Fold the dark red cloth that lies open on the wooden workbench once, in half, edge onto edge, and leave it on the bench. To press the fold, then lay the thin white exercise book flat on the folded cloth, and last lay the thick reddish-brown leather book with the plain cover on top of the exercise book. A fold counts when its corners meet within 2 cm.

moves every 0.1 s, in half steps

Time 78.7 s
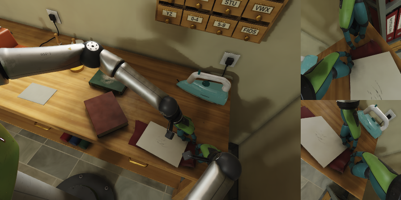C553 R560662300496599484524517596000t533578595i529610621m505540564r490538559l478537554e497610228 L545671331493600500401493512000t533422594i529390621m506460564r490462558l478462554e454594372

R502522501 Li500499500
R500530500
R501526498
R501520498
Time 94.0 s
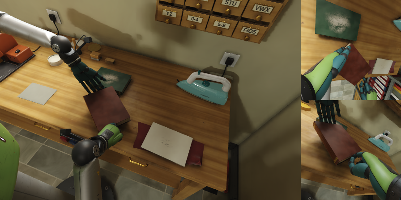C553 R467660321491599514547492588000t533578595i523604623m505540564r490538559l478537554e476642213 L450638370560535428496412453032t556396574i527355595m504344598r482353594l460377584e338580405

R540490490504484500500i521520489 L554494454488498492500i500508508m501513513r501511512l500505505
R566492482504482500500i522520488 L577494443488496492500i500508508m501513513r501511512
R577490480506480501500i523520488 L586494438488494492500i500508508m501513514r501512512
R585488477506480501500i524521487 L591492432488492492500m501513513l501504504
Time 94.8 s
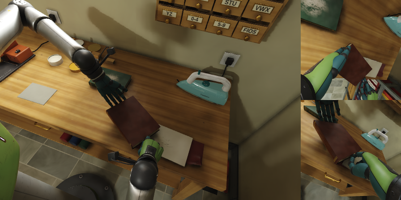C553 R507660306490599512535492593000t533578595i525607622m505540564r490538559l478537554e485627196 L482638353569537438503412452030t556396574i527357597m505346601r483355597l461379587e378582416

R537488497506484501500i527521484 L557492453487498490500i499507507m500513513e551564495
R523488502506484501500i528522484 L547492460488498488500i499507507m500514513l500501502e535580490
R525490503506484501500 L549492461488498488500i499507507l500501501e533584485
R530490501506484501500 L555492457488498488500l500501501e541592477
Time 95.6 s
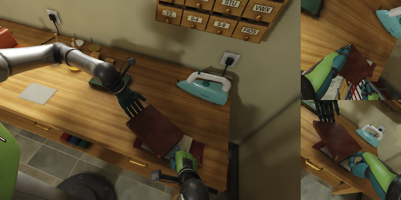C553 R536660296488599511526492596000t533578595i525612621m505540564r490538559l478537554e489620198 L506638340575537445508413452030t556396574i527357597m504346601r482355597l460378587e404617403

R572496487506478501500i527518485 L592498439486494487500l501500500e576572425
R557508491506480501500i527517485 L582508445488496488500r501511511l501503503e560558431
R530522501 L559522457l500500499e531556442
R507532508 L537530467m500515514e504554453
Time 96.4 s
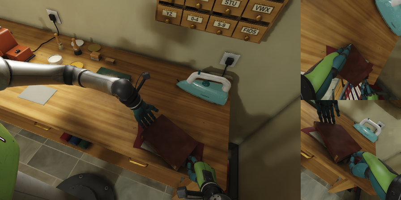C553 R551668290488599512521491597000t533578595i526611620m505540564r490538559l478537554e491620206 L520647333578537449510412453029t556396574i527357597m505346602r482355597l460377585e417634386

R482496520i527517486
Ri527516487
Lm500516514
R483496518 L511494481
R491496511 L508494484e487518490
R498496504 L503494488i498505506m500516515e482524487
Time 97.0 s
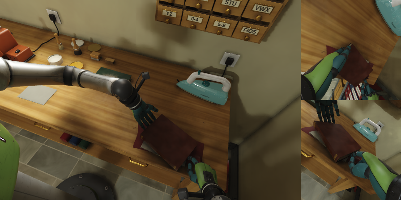C553 R552668289488599512521491597000t533578595i531612621m505540564r490538559l478537554e491620206 L519647334578536448510412453028t556396574i527358598m505348603r483356598l460377585e416635385

R504494500i525514487 L502494492r500511510e479524488
R508492497i522513487 L500492496490502489500r500510509e480522491
R509488495i515514488 L499486497i499504504m500513512e483520490
R507480494i510514489 L498478499m500511510e487518490
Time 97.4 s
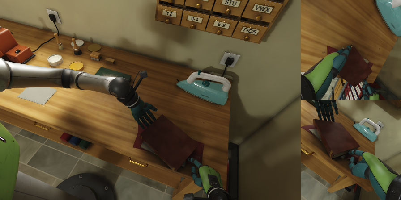C553 R555668286487598512518491598000t533578595i544615617m505540564r490538559l478537554e492619207 L518646335578533447508411455024t556396574i525362603m504352608r482361603l460377585e413638384

R503468499i506511493 L497466501i500501501r501505504e493516486
R497454501i505512491 L494452504i501495495m500507506e500516480
R494440499i503510493 L486440511495504496500i501495494m500505504r501502502e502508492
R497434488500502500500i486490509 L474438523497508497500i501496495m500495496r500494495
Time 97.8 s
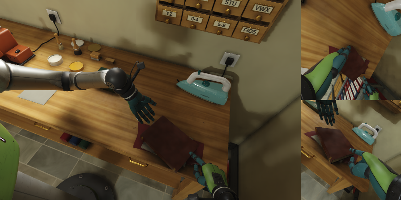C553 R554657285487598513517490598000t533578595i547627609m505540564r490538559l478537554e493616206 L515635336578530445505410457023t556396574i526359599m504358613r483364606l460377585e413640381

R495430478500510500500i485488510 L463440532499512497500i501497497m500489490r499492492
R491430472500516500500i488489508 L455446536500516500500m500492492r499493493
R490436469500518500500i492493504 L457448537500516500500m500495494
R491444472500516500500i495494502 L461452537500516500500i500499499m500497496
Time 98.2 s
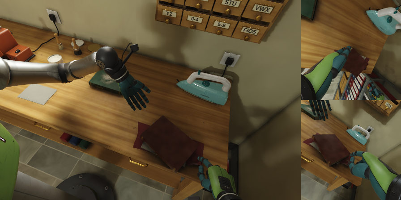C553 R553643279489598514528490595000t533578595i530613620m505540564r490538559l478537554e493611195 L505623344572530437500410457029t556396574i527356597m504348604r482355598l460377585e409635389

R493456477500512500500 L470460528500512500500i500499498
R496472485502506501500 L481474518500508500500
R499488493 L491488509
Li500499498
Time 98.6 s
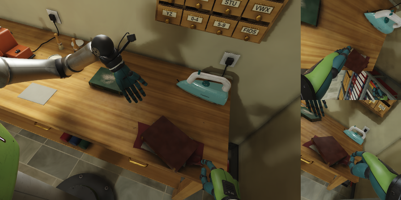C553 R552637277490598515532489594000t533578595i529610621m505540564r490538559l478537554e492609190 L502618348568530433498410457029t556396574i527358599m504347602r482355598l460377585e406632393

Li500499498
R500500500 Li500498497
Li500498497
hold
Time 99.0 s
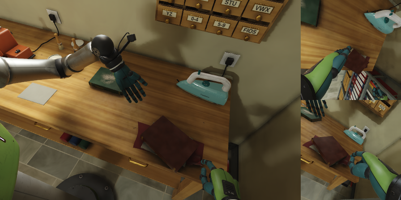C553 R552637277489598515532489594000t533578595i529610621m505540564r490538559l478537554e492609190 L502618348568530433497410457028t556396574i526359600m504347602r482355598l460377585e406632393

hold
hold
hold
hold
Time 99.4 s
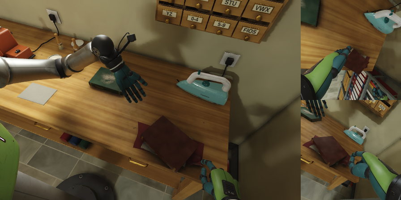C553 R552637277489598515532489594000t533578595i529610621m505540564r490538559l478537554e492609190 L502618348568530433498410457028t556396574i526359600m504347602r482355598l460377585e406632393

done
